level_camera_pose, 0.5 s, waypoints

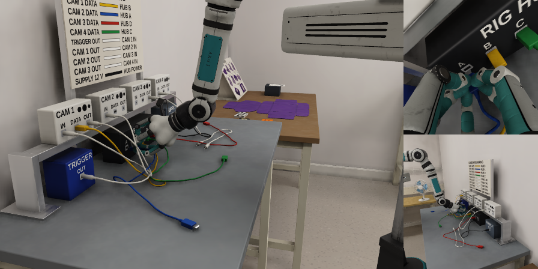R -202 346 1033, -81 54 25, 51 84 -16, 13, tips 0 -10 141, 11 -3 141, 14 9 143, -14 8 143, -11 -3 142. Base. Camera 401, 0 29 96, 100 0 0
R450586508419554525551584484013t500500500i500500500m500500500r500500500l500500500 B500500500

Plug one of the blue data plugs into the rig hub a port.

R448586509419554525551584484000t500504497i490503493m486492492r514492492l511503493
